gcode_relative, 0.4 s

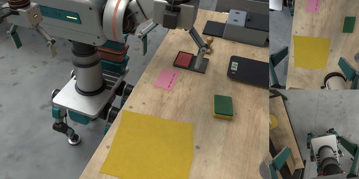R 413 68 1074, 0 0 -100, 0 -100 0, 144. L 400 557 1168, 0 0 -100, 0 100 0, 144. Camera 949 678 1580, -67 -28 -69, -38 92 0

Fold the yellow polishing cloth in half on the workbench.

T2 G91 G1 X7.7 Y8.3 Z-2.9 A0.0 B0.0 C-7.0 S104.0
